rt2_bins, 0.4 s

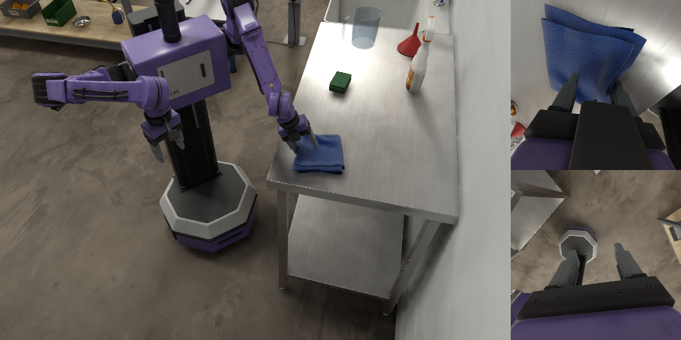R 487 -193 1121, 0 0 -100, 27 -96 0, 62. L 534 242 938, 22 36 -91, -48 -77 -42, 60. Camera 1306 -314 1951, -58 27 -77, 48 88 -5

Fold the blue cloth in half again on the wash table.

0 128 128 128 128 128 128 87 135 139 136 134 124 128 92
